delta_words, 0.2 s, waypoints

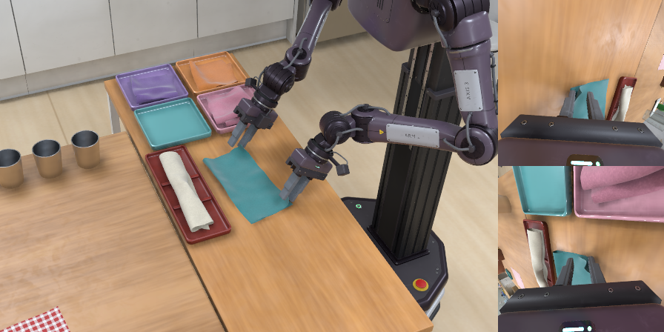R 2 1309 1550, -50 81 -30, 69 58 42, 28. L 132 1310 1353, -50 81 -30, -69 -59 -42, 22. Base. Camera 1339, 2 67 74, 100 -3 0

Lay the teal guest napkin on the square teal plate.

R right 19 up 5 away 11 tipaway 0 L right 18 up 5 away 9 tipaway 0 B500500500
